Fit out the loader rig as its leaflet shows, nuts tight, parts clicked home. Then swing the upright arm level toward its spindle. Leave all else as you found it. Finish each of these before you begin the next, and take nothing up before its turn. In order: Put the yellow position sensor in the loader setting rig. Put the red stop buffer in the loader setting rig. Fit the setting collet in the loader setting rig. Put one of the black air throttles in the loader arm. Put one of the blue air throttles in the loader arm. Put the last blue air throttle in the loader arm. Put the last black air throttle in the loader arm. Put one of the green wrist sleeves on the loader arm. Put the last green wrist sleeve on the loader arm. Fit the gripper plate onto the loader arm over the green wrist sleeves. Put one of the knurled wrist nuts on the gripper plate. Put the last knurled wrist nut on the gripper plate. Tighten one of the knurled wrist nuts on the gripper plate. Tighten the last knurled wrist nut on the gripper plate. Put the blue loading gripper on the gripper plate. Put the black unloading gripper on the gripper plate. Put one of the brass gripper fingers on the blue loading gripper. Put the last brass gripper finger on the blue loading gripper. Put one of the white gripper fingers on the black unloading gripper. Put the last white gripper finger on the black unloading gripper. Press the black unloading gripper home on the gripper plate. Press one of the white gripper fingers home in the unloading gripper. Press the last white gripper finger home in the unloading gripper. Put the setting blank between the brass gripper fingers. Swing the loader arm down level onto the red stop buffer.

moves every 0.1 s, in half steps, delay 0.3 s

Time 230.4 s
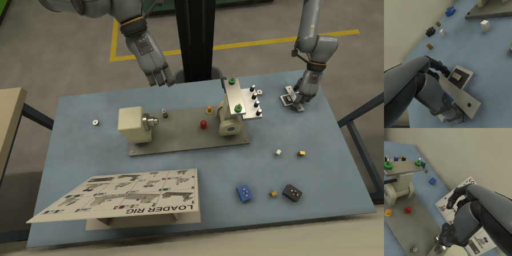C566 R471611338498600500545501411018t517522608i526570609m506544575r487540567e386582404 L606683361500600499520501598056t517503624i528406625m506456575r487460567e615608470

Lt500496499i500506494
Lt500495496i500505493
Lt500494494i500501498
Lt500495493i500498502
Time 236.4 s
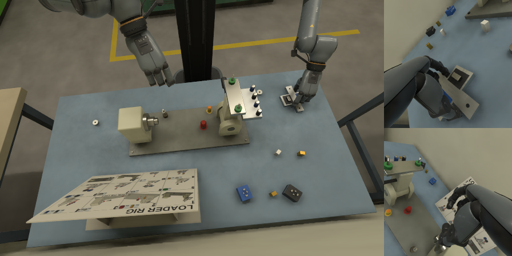C566 R471611338498600500545501411018t517522608i526570609m506544575r487540567e386582404 L606683361501600499519501598044t516495623i527413625m506456575r487460567e615608471

hold
Lt501494500
Lt501494501
hold
hold
Lt501496500
Lt501497500
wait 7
L500502500i500506500m500500499r500500499
L500500500t501489500i499513500m500500497r500500497
Lt501481499i498520498
Lt502480499i499519498m500500497r500500497
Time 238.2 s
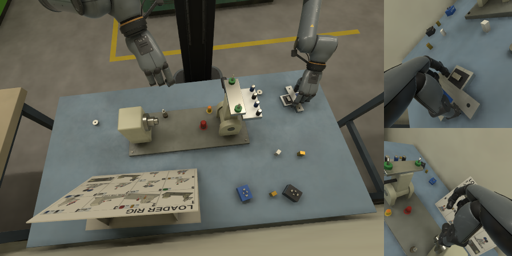C566 R471611338498600500545501411018t517522608i526570609m506544575r487540567e386582404 L606683361501600499520501598043t516494623i527413625m506456575r487460567e615608471

L500500500t502478498i499519497m500500497r500500497
Li498519497m500500497r500500497
Lm500500497r500500497
Li499520497m500500497r500500497
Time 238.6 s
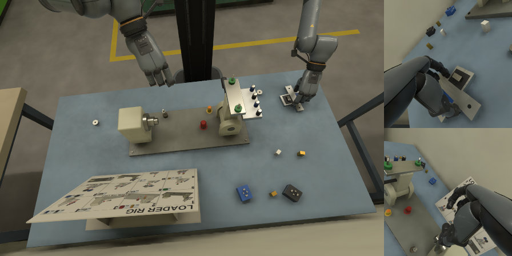C566 R471611338498600500545501411018t517522608i526570609m506544575r487540567e386582404 L606683361500600499519501598039t516492624i527418625m506456572r487460564e615608471

hold
Lm500500497r500499497
hold
Lm500500497
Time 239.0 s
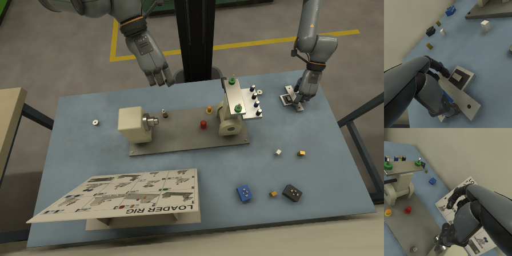C566 R471611338498600500545501411018t517522608i526570609m506544575r487540567e386582404 L606683362500600499519501598038t515491624i527417625m506456568r487460560e615608471

Lm500499498r500499499
hold
L500498500
L500496500
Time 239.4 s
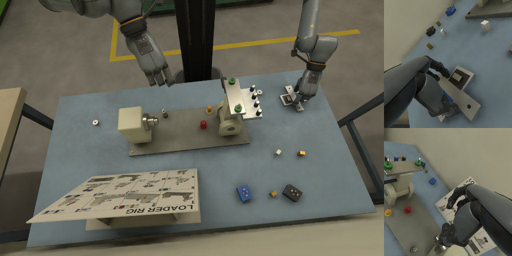C566 R471611338498600500545501411018t517522608i526570609m506544575r487540567e386582404 L606683361500600499519501598038t515491624i527417625m506455564r487458557e615608471

L500490500
L500484500
L500482500
L500482500
L500480500
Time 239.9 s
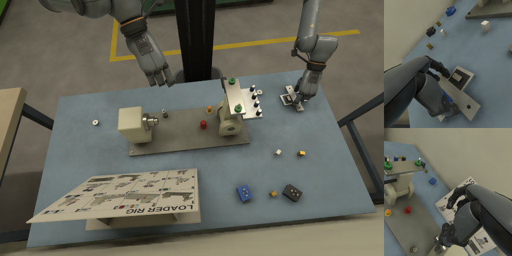C566 R472611338498600500545501411018t517522608i526570609m506544575r487540567e386582404 L606682361500600499519501598038t515491624i527417625m506455564r487458557e615607471

L498482499t504479498r500499500
L497488501
L499492502
hold
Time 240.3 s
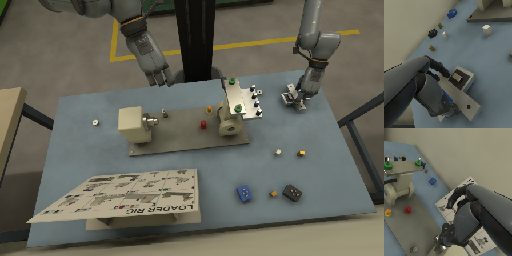C566 R471611338498600500545501411018t517522608i526570609m506544575r487540567e386582404 L606678361500600499519501598038t515491624i527417625m506455564r487458557e616606472

hold
hold
L500494500
L500486500
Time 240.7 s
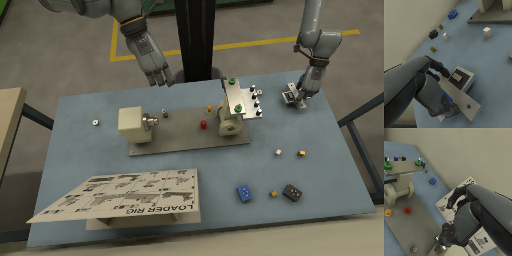C566 R471611338498600500545501411018t517522608i526570609m506544575r487540567e386582404 L606677361500600499519501598038t515491624i527417625m506455564r486457557e616605472

L500478500
L500468500
L498458499t505479498
L494448494
L490440490500502500500
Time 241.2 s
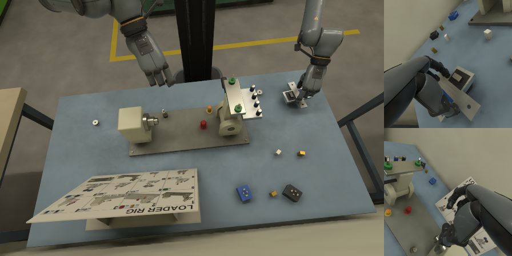C566 R471611338498600500545501411018t517522608i526570609m506544575r487540567e386582404 L606674361500600499519501598038t515491624i527417625m506455564r486457557e617603472

L490436485500504500500
L486432480500506500500
L482430478502508501500
L481428477502508501500
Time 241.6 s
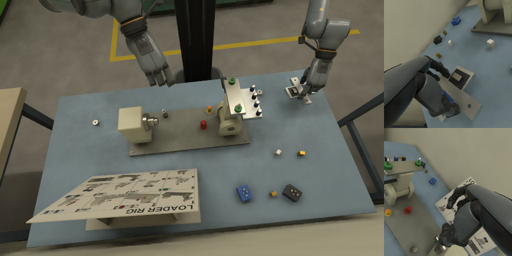C566 R472611338498600500545501411018t517522608i526570609m506544575r487540567e386582404 L605663360501600498520501598038t517491624i527417625m506455564r486457557e620598471

L481428477500506500500
L481428477500506500500
L478428478500506500500
L474432478500506500500
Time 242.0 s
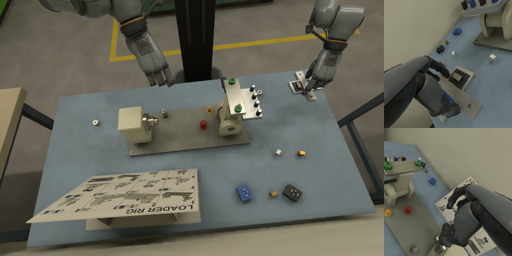C566 R472611338498600500545501411018t517522608i526570609m506544575r487540567e386582404 L601648355500600499526501597038t517491624i527417625m506455564r486457557e623592466

L466436478
L459442479500502500500
L454444480
L453444482
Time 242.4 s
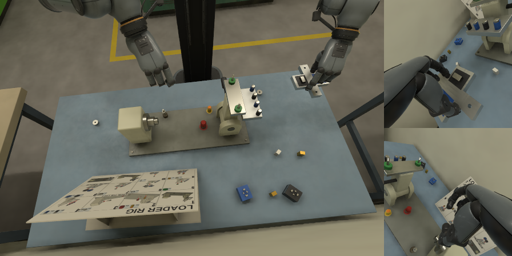C566 R472611338498600500545501411018t517522608i526570609m506544575r487540567e386582404 L596634350501600499530501596038t517491624i527417625m506455564r486457557e625588460

L451444481t502479498
L449446480
L448448482
L446452482
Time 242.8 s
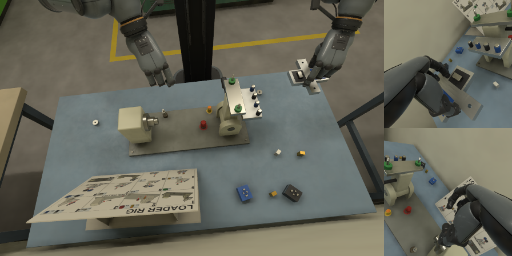C566 R471611338498600500545501411018t517522608i526570609m506544575r487540567e386582404 L587623346501600499530500595038t517491624i527417625m506455564r486457557e625587454

L443458483
L440468484
L436478484
L428488484
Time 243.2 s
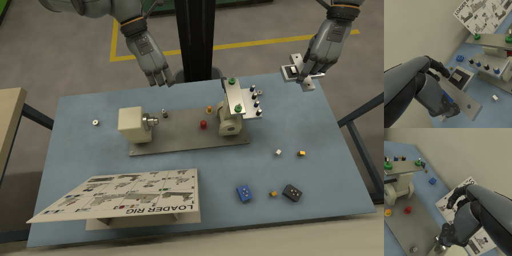C566 R471611338498600500545501411018t517522608i526570609m506544575r487540567e386582404 L575612341501600499530500595038t516491624i527418625m506455564r486457557e624586441

L426492485
L425494486
L426496487
L429496487
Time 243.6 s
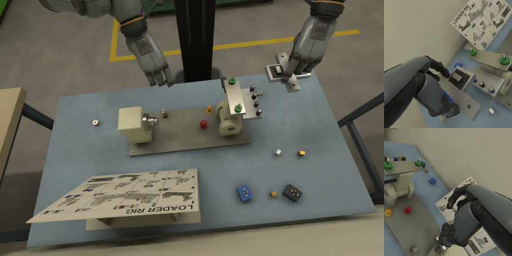C566 R471611338498600500545501411018t517522608i526570609m506544575r487540567e386582404 L560608338501600499530500595038t516491624i527418625m506455564r486457557e619589429

L432498486
L437500489
L443504490
L454506492
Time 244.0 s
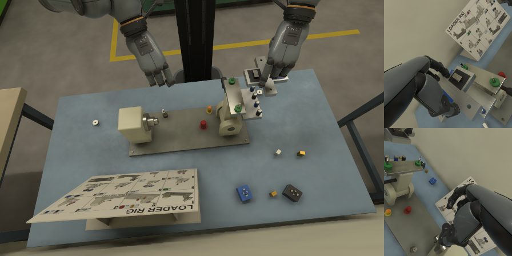C566 R471611338498600500545501411018t517522608i526570609m506544575r487540567e386582404 L544607335501600499530500595038t516491624i527418625m506455564r486457557e612591417

L462508494499502502500
L472510496
L480512498
L490510501
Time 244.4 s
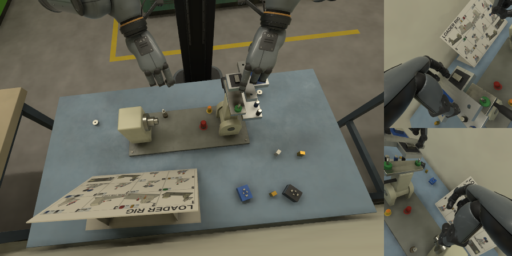C566 R471611337498600500545501411018t517522608i526570609m506544575r487540567e386582404 L534609332501600499530500595038t516491624i527418625m506455564r486457557e607593411

L497510501
L500506500
L500502500
hold
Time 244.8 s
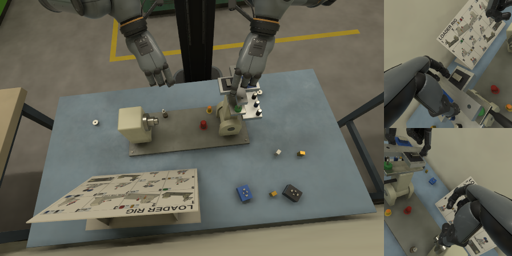C566 R471611337498600500545501411018t517522608i526570609m506544575r487540567e386582404 L529612332500600499531501595038t516491624i527418625m506455564r486457557e604595409

hold
hold
hold
hold
